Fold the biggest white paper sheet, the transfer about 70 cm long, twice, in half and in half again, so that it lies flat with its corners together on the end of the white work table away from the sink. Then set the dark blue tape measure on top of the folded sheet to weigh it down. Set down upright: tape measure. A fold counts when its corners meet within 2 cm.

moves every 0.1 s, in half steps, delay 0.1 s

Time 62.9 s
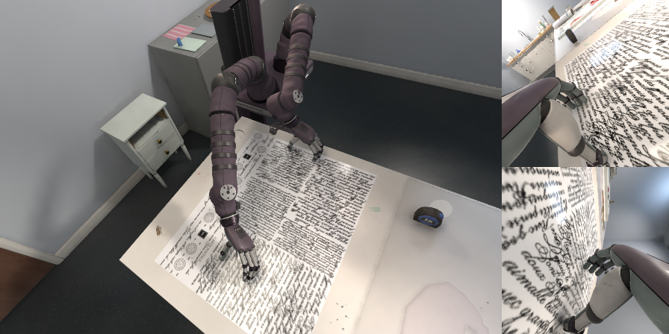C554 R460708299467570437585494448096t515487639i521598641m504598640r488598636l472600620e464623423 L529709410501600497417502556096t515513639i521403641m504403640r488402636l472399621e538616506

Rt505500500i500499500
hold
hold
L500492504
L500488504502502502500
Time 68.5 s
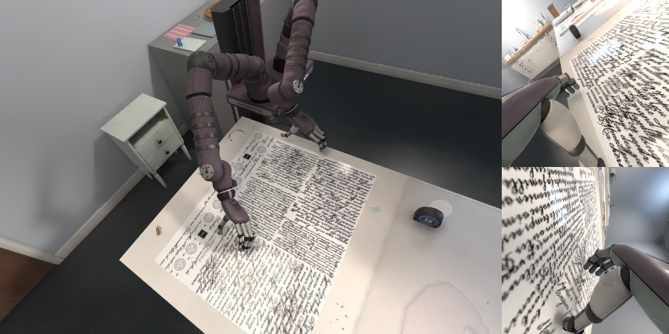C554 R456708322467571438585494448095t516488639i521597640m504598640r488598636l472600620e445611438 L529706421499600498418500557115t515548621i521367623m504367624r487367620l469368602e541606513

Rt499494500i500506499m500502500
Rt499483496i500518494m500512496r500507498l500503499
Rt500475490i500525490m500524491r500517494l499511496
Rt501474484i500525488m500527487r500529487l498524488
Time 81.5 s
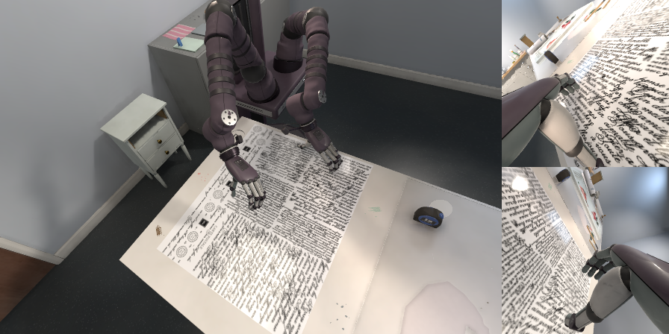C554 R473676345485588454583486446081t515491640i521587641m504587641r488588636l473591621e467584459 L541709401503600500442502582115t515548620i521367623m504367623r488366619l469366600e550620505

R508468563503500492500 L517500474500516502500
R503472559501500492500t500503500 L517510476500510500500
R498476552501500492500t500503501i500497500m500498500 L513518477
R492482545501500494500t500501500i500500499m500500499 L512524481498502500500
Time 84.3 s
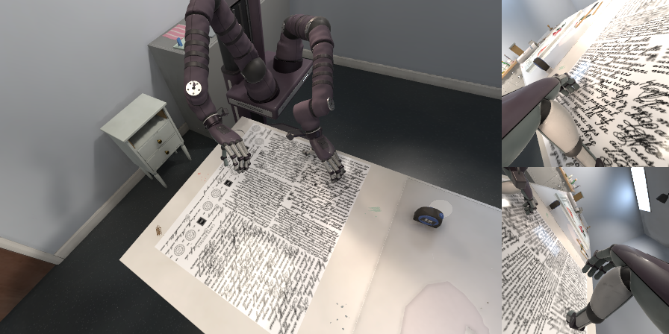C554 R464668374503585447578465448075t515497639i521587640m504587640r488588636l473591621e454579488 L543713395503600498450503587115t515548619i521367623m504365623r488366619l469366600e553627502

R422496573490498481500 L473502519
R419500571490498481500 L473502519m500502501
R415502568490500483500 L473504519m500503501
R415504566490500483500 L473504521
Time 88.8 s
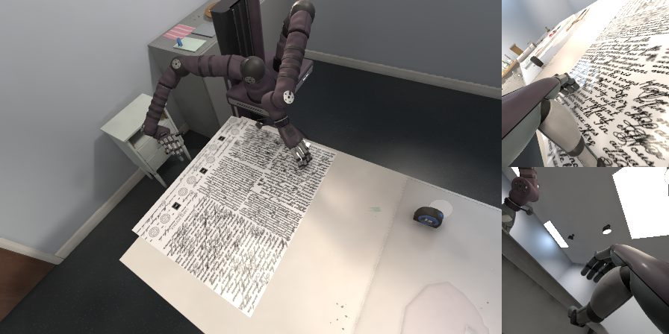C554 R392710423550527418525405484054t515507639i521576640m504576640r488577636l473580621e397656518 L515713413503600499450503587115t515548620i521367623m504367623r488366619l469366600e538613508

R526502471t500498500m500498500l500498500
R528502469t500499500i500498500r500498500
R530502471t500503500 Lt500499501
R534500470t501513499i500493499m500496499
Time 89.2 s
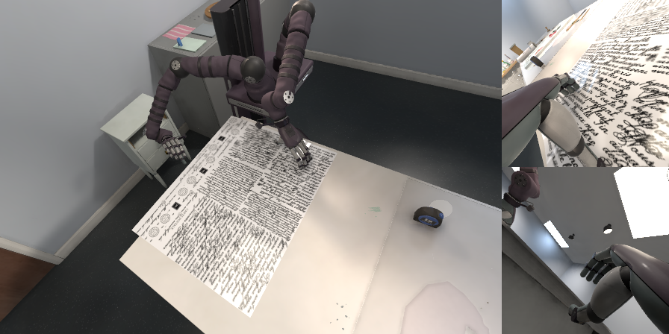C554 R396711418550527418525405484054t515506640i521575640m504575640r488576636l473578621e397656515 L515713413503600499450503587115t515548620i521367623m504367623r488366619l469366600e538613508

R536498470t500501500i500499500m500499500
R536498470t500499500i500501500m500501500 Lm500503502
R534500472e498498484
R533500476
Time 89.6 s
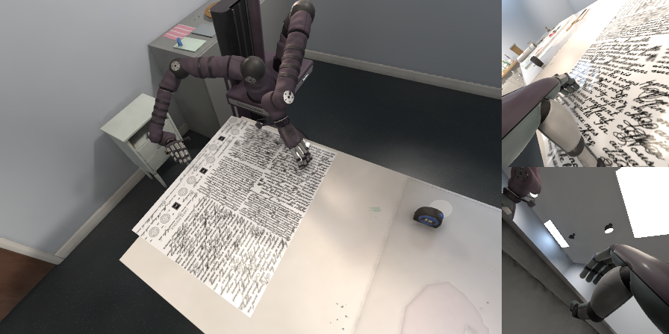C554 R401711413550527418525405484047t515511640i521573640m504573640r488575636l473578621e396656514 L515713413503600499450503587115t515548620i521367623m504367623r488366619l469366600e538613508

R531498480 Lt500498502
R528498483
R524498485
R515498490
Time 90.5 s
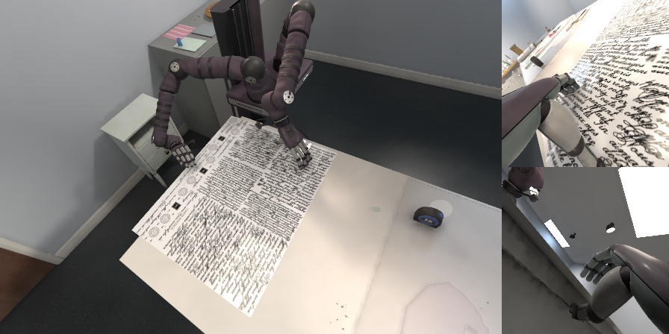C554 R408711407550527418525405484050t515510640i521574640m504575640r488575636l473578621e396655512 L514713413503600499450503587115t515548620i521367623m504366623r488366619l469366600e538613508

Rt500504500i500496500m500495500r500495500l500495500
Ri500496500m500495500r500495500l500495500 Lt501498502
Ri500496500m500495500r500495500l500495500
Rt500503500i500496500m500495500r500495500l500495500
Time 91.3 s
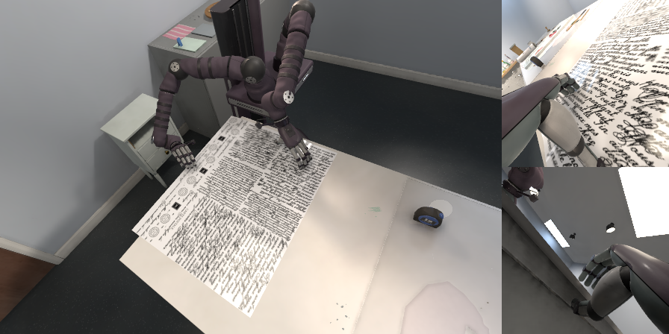C554 R408711407550527418525405484030t515518640i521564640m504562640r488562636l473565621e396655512 L514713413503600499450503587115t515548620i521367623m504366623r488366619l469366600e538613508

Rt500505500i500496500m500495500r500495500l500495500
Rt500505500i500496500m500495500r500495500l500494500
Rt500505500i500496500m500495500r500495500l500494500 Lm501503501
Rt500505500i500496500m500495500r500495500l500494500
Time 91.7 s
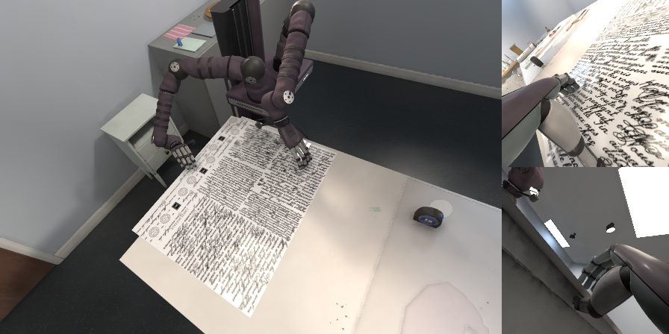C554 R408711407550527418525405484018t515524640i521559640m504556640r488556636l473558621e396655512 L514713413503600499450503587115t515548620i521367623m504366623r488366619l469366600e538613508

R502494500t499505500i500496500m500495500r500495500l500494500
R504486500503500504500t499505500i500496500m500495500r500495500l500495500
R504478500509500511500t500505500i500495500m500495500r500495500
R504470500512500518500t500506500i500495500m500495500r500496500l500497500
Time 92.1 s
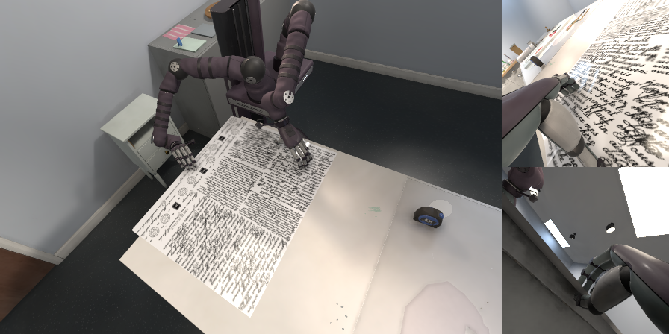C554 R408711407550528418525405483007t515530640i521554640m504549640r488549636l473551621e396655512 L514713413503600499450502587115t515548620i521367623m504366623r488366619l469366600e538613508

R506466499513500522500t500506500i500495500m500495500r500495500l500495500e511420493
R506460497515500524500t500506500i500495500m500495500r500496500
R509458495515500526500t500507499i500495500 Lm500502502
R511458495517500526500t500503499i500494500
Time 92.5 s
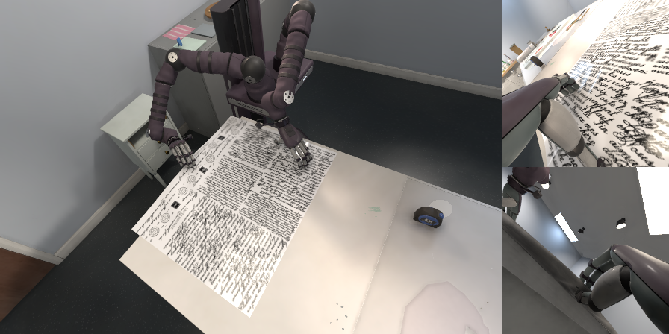C554 R409706407546540420537410476000t515534641i521549641m504545642r488544636l473545621e398641511 L514713413503600499450502587115t515548620i521367623m504367623r488366619l469366600e538613507

R513460494515500524500t500505499i500497499
R513466494514500520500t501513496i499494497m500495497
R511472495510500517500t502521493i498491495m500494496
R508482497507500511500t502525491i498488494m501493496
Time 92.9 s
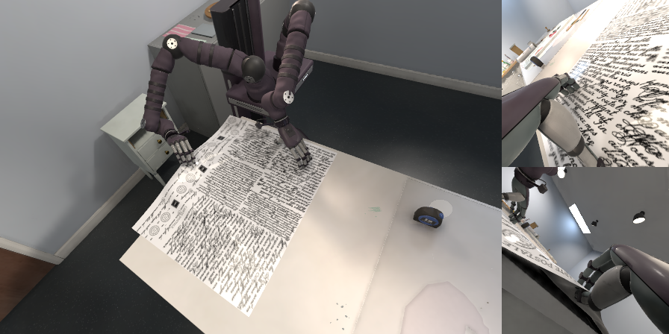C554 R410700406538554425550420467000t515535641i522547642m504543641r488543636l473545621e404624509 L514713413503600499450503587115t515548620i521367623m504366623r488366619l469366600e538613507

hold
hold
hold
hold
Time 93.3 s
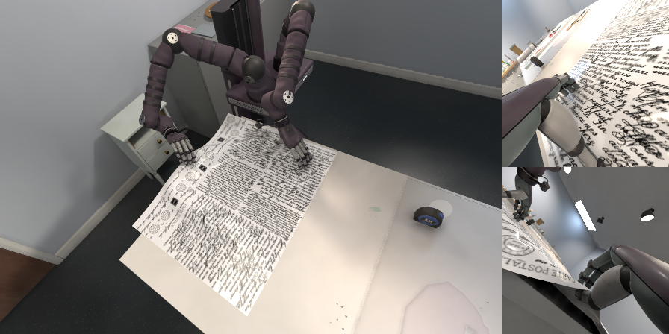C554 R411698406536557427553423465000t516537640i522547641m505543641r488543636l473545621e405622509 L514713413503600499450503587115t515548620i521367623m504366624r488366619l469366600e538613507

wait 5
Lm500502501
R502498500502500502500
R506494499503500506500
R508488497507500511500e518464484
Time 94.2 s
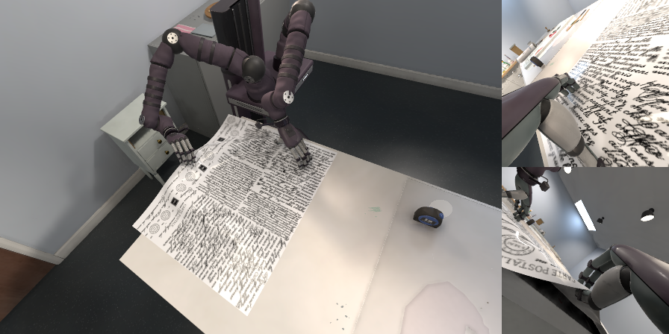C554 R411698406536558427553423465000t516537640i522547641m505543641r488543636l473545621e405622509 L514713413503600499450503587115t515548620i521367623m504367623r488366619l469366600e538613507

R513484494510500517500
R515480492514500520500
R519478490513500522500 Lm500502501
R520474488515500524500
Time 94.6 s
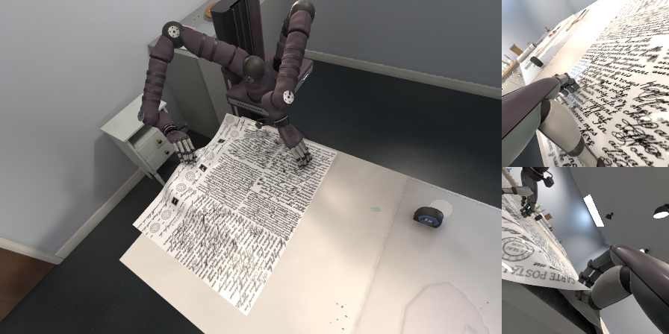C554 R412696404530566431561431460000t515537640i522547641m505544641r488543636l473545621e409614506 L514713413503600499450503587115t515548620i521367623m504367623r488366619l469366600e538613508

R524472487515500526500
R526470485517500526500
R528472485517500526500t502521492
R528470483519500527500e581426449
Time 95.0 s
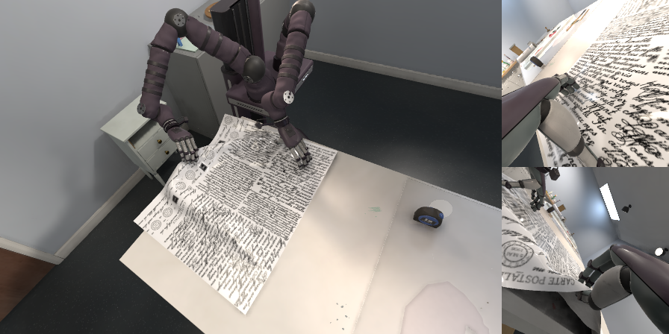C554 R415692402519576438570445454000t515537640i522547642m505544642r488542636l473545621e418601501 L514713413503600499450503587115t515548620i521367623m504367623r488366619l469366600e538613508

R528468483519500528500
R532468484517500528500
R532468484515500526500
R532470484515500524500 Lm500501501
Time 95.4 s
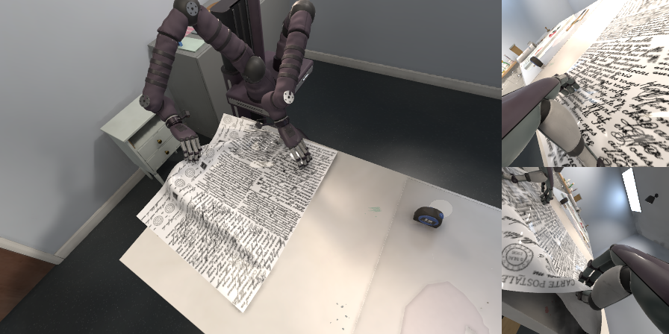C554 R419687400505584446578463449000t515538640i522547642m505544642r488543636l473545621e434588492 L514713413503600499451503587115t515548620i521367623m504367623r488366619l469366600e538613508

R530474484513500522500
R528478485514500520500
R524480489512500516500
R519480490510500513500 Lm499500501
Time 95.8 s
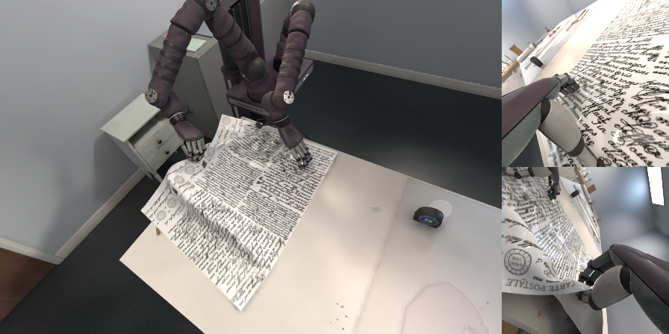C554 R424683397492589455582480447000t515538640i522547641m505545642r488543636l473545621e454579482 L515713413503600499451503587115t515548620i521367623m504367623r488366619l469366600e538613508

R515484494505500509500
R508490497
hold
hold
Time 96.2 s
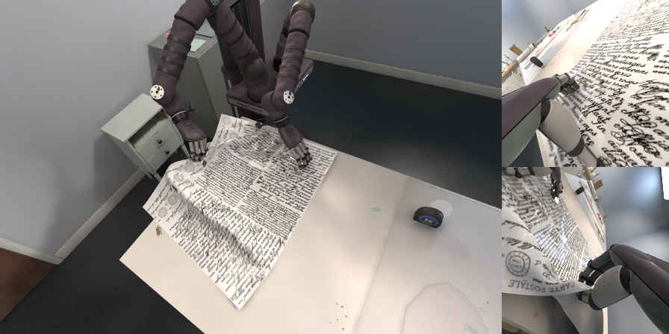C554 R425681396489590457583485446000t515538640i522547641m505545642r488543636l473545621e454579485 L514713413503600499451503587115t515548620i521367623m504367623r488366619l469366600e538613508

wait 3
Lt502499502m500500501
hold
R500502504498502498500e506500485
R493508509495502493500 L501506504
R487514510491500489500e506508448 Lt502499500
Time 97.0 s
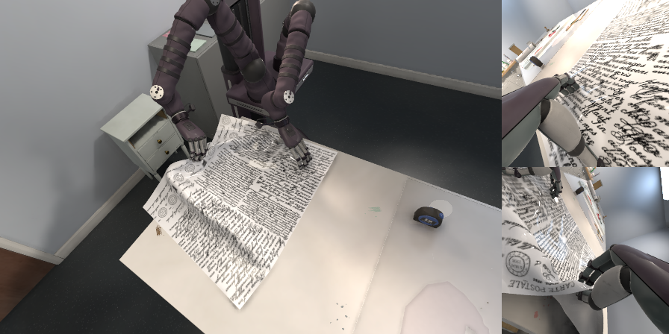C554 R425682396490590457582483446000t515538640i522547641m505545642r488543636l473545621e454579485 L514713413502600499451502587115t515548621i521367623m504366624r488366619l469366600e538613508

R484514512490500487500e501514446
R484508512490500487500
R484510514490500487500e448518514 Lt502500500m499500500
R480516518488500482500
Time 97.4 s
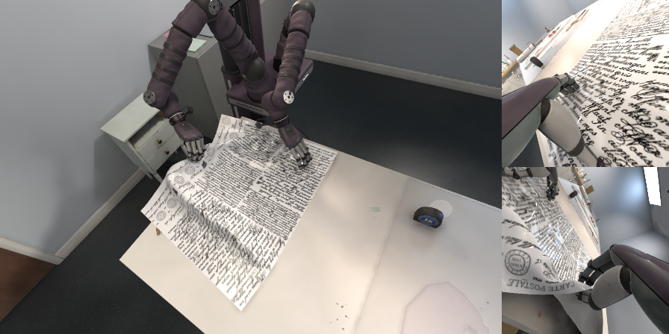C554 R422684398497588452581474447000t515538640i522547641m505545642r488542636l473545621e454580477 L514713413503600499451503587115t515548620i521367623m504367624r488366619l469366600e538613508

R475526521485500476500
R473532521483500472500
R473534521481500472500
R475532519480500469500
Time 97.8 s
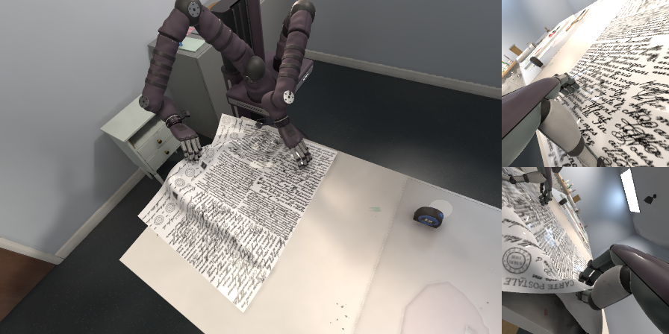C554 R419688400510582444576457451000t515538640i522547641m505544642r488542636l473545621e436587489 L515713413503600499451502587115t516548620i521367623m504367623r488366619l469366600e538613508

R475530519480500469500e405582549
R475530519480500469500
R475530519480500469500 Lt501500501
R475530519480500467500 Lm500500501
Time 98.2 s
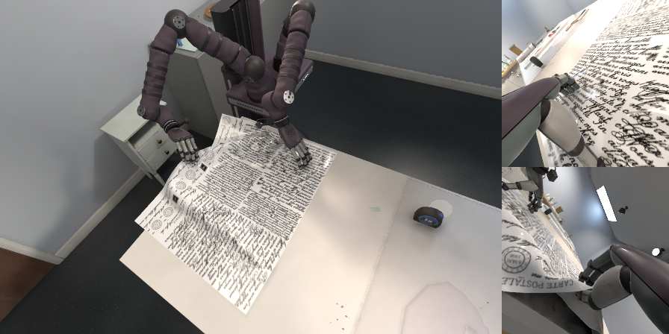C554 R415693403524571434566438457000t516538640i522547641m505544642r488542636l473545621e418601498 L514713413503600499451502587115t516548620i521367623m504366623r488366619l469366600e538613508

R478530517478500467500
R478532515478502467500e440600527
R482534514480500469500
R484536512482500470500
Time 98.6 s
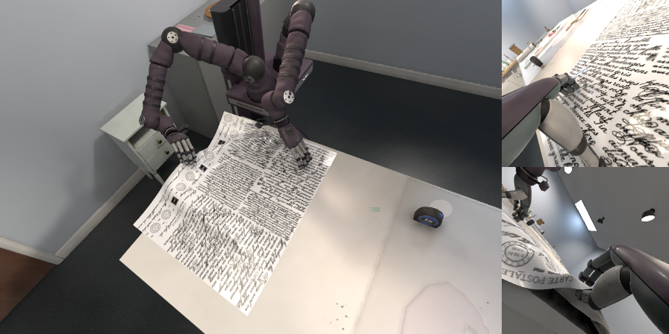C554 R412698405537556426551421466000t516537640i522547641m505544642r488542636l473545621e406618505 L514713413502600499451502587115t516548621i521367623m504366623r488366619l469366600e538613508

R489538511481500472500 Lt500500499
R491538509481500473500 Lt499499499
R493538507481500473500
R493536505483500476500e480584496 Lt499499500
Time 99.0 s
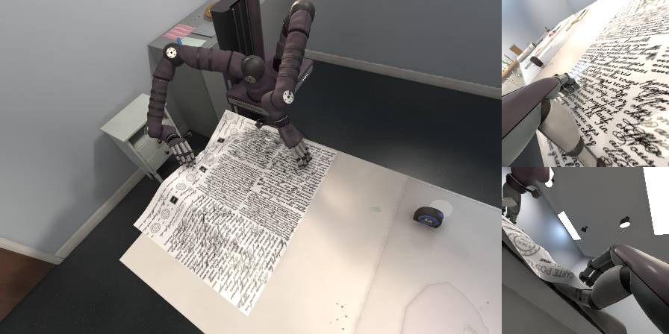C554 R410704407546539420536410476000t516537640i522547641m505544642r488542636l473545621e399636508 L514713413503600499450503587115t516548619i521367623m504366623r488366619l469366600e538613508

R495534505485502478500 Lt501500501m500501501
R498530502488502482500 Lt502500501m500502501
R498526502490502485500 Lt500500501
Lt499499501
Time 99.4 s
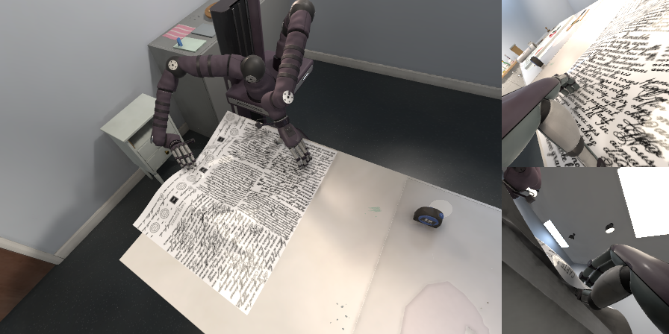C554 R409709407550525417523404485000t516537640i522547641m505544642r488542636l473545621e396650508 L514713413503600498450503587115t516549620i521367623m504366623r488366619l469366600e538612507

hold
R502500500500500500500 Lt498499501
hold
hold
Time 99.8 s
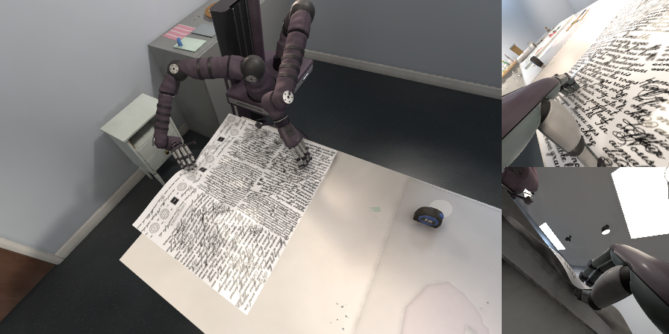C554 R409710407551522417520403487000t516537640i522547641m505544642r488542636l473545621e396655508 L514713413503600499450503587115t516548620i521367623m504366623r488366619l469366600e538612507

hold
Lt498499501m500502501
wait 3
R500502502
R500506502t500512495i498496497m499499497r499506501l499506501 Lt498499501m500503501
Rt499493499i499511500m499514499r499517501l499516501
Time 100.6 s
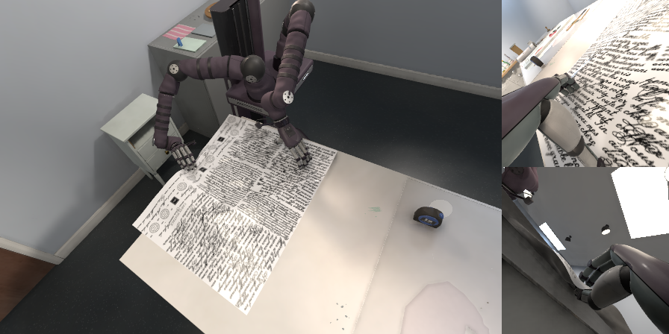C554 R408710407551522417520403487000t516537640i522547641m505544642r488543636l473545621e396655508 L514713413503600499450503587115t516548620i521367623m504366623r488366619l469366600e538612507

Rt499479500i499520500m500523499r499523501l499525500
Rt499475500i500520500m501519499r500516499l500519499
Ri500515500m500514500r501511499l501510499 Lt498499501
Rt500493500i500505500r501507499l501506499
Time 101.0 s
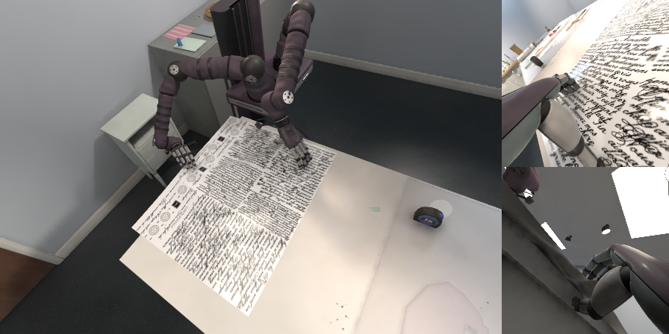C554 R408711407551522417520403486035t515517640i521568641m504566640r487565636l472569621e396655508 L514713413503600499450502587115t515548620i521367623m504367623r488366619l469366600e538612507

hold
Rm500501500
hold
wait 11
R487498510 Lm500502502
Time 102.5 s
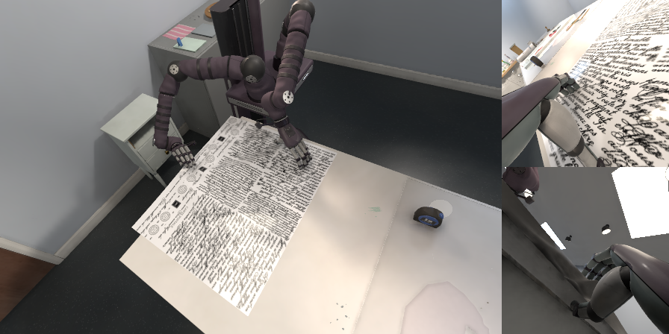C554 R408711407551522417520403486043t515513640i521571641m504571641r488571636l473574620e396655508 L514713413503600499450502587115t515548620i521367623m504367623r488366619l469366600e538612507

R470498518500502502500e500502502
R451498522
R445496521500504502500
R446498513500504502500
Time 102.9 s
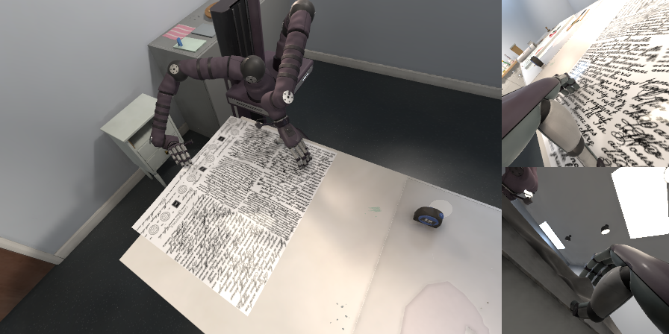C554 R402711410550523416521403486043t515513640i521571641m504571641r488571636l473574620e396655509 L514713413503600498450503587115t515548620i521367623m504366624r488366619l469366600e538613508

R449498504500504502500
R455500486500504502500 Lm500502501
R457498471500506502500e496518469
R455498456498506502500 Lt499499501
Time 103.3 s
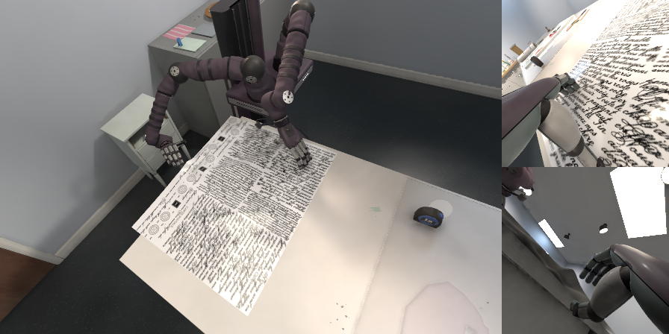C554 R393711410548523415522403486043t515513640i521571641m504571641r488571636l473574620e396658508 L514713413503600498450503587115t515548620i521367623m504366624r488366619l469366600e538613508

R451498444498506502500
R449498437498506502500
R450498433500506500500
R454498434500506500500
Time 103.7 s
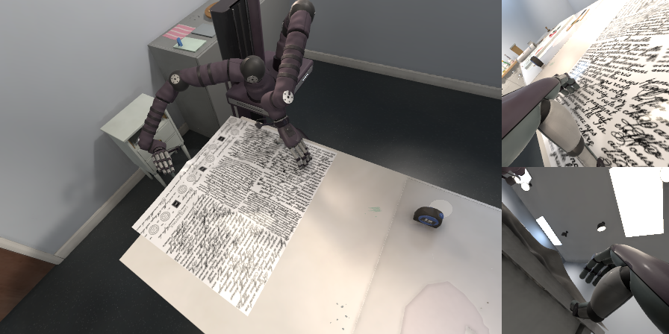C554 R382711398545523413522403486043t515513640i521571641m504571641r488571636l473574620e395665498 L514713413503600499450503587115t515548620i521367623m504366624r488366619l469366600e538613508

R460496435500506502500 Lt500499501
R465498437500506502500e508534433
R469496440
R473496444498504500500 Lm500502500
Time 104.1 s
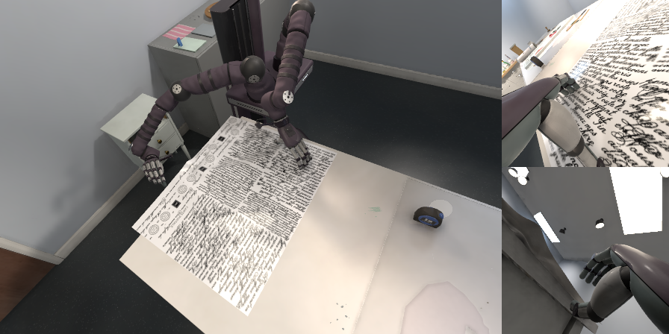C554 R375711387543523412522404486043t515513640i521571641m504571641r488571636l473574620e397671487 L514713413503600498450503587115t515548620i521367623m504366624r488366619l469366600e538613508

R476496449498504500500
R480498453
R485498458500504502500
R491498473 Lm500502501
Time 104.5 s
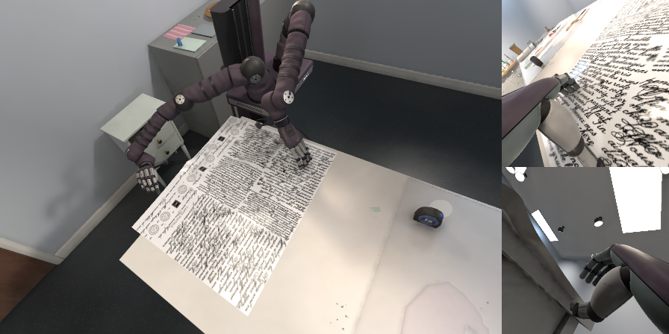C554 R371711379542522412522403486043t515513640i521571641m504571641r488571636l473574620e399676479 L514713413503600499450502587115t515548620i521367623m504367623r488366619l469366600e538613508

R497498488
hold
hold
Lm500502502
hold
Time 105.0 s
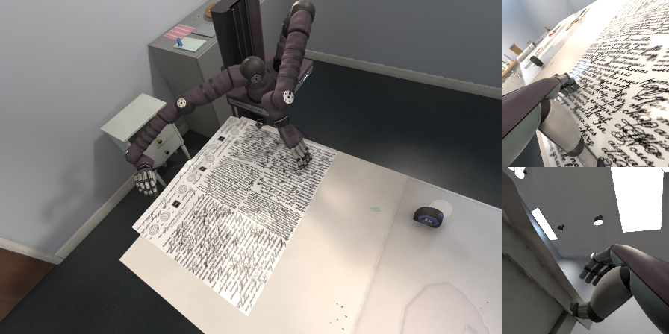C554 R370711376540522411522404486043t515513640i521571641m504571641r488571636l473574620e401678474 L514713413503600499450502587115t515548620i521367623m504367623r488366619l469366600e538613508

Rt500496501i500505501m500495497r500499500
Rt500485502i498518502m501480485r501486493l500493499
Rt500472500i496530501m501470465r502465470l500476489
Rt500471497i494531499m502472451r503464448l503459464
Rt500478496i496520498m501485462r502479447l505467450
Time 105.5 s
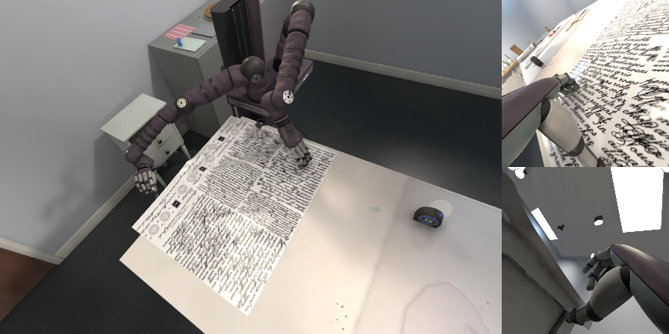C554 R370711376540522411522404486063t515491641i518595643m505543614r490543616l472556614e401678475 L514713413503600499450503587115t515548620i521367623m504367623r488366619l469366600e538613508

Rr502495467l504486459 Lm500501501
Rm501499492r501501488l503498482
Rm501500494r500500496l501500493
Rl501500496
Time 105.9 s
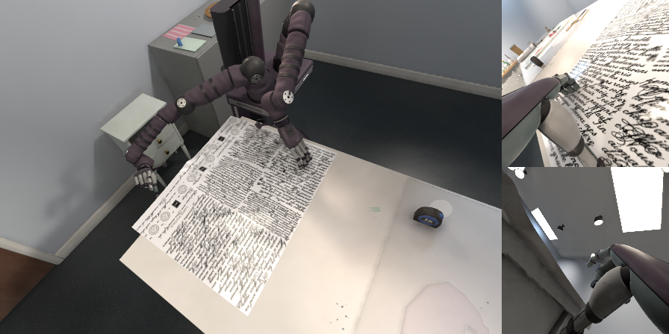C554 R370711376540522411522404486081t515476637i515609641m506534583r492532572l478531567e401678475 L514713413503600499450503587115t515548620i521367623m504366623r488366619l469366600e538613508

Lt499498502
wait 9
Lt500499501
hold
hold
hold
Lm500502501
hold
R504498500t500515503i500491500
R509500495t500518502i500489499
R513500490t500516501i500489499
